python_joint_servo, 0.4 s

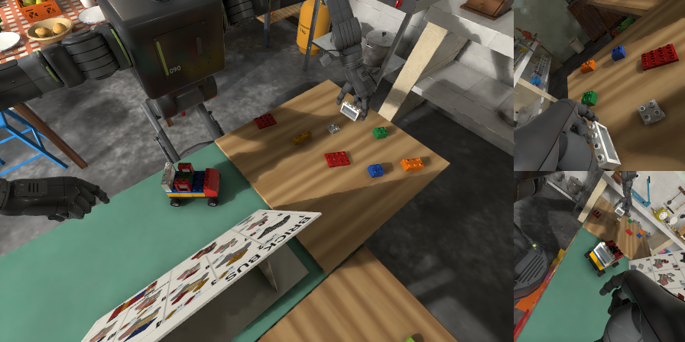R joints 113 89 -93 101 127 -87 -66, 368 -405 114, 0 0 -100, 17 98 0, 51, tips 15 1 124, 15 92 125, 6 43 74, -10 40 66, -22 39 59. L joints 128 82 -125 119 64 -57 48, 466 377 36, 0 0 -100, -100 -6 0, 57, tips 15 2 125, 15 -96 125, 6 -44 74, -10 -40 66, -21 -39 60. Torso joints 207. Base. Camera 768 -229 592, -44 32 -84, 59 80 -1
right.servo_j([1.970, 1.559, -1.629, 1.757, 2.209, -1.516, -1.146])
right.gripper.move(0.051)
right.move_thumb(0.015, 0.001, 0.124)
right.move_index(0.015, 0.092, 0.125)
right.move_middle(0.006, 0.043, 0.074)
right.move_ring(-0.010, 0.040, 0.066)
right.move_little(-0.022, 0.039, 0.059)
left.servo_j([2.238, 1.437, -2.181, 2.084, 1.121, -0.997, 0.846])
left.gripper.move(0.057)
left.move_thumb(0.015, 0.002, 0.125)
left.move_index(0.015, -0.096, 0.125)
left.move_middle(0.006, -0.044, 0.074)
left.move_ring(-0.010, -0.040, 0.066)
left.move_little(-0.021, -0.039, 0.060)
torso.move(0.207)
base.move(0.000, 0.000, 0.000)

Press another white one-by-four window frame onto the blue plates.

right.move_index(0.015, 0.093, 0.125)
right.move_middle(0.006, 0.044, 0.074)
right.move_little(-0.021, 0.040, 0.058)
left.servo_j([2.233, 1.435, -2.183, 2.084, 1.116, -0.993, 0.850])
left.gripper.move(0.035)
left.move_thumb(0.015, -0.013, 0.125)
left.move_index(0.015, -0.081, 0.125)
left.move_middle(0.006, -0.043, 0.074)
